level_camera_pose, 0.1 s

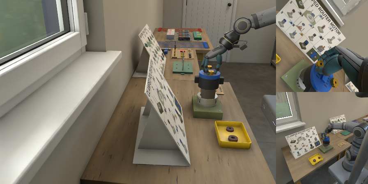R 308 369 1041, 1 100 -1, -100 1 4, 17, tips 12 24 104, 19 53 106, 3 54 105. Base. Camera 575, 0 40 91, 100 1 0
R577592510501600499400501504017t500500500i500500500m500500500 B500500500

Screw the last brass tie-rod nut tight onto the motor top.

R577592510500600500415500553002t504519494i498485495m500493498
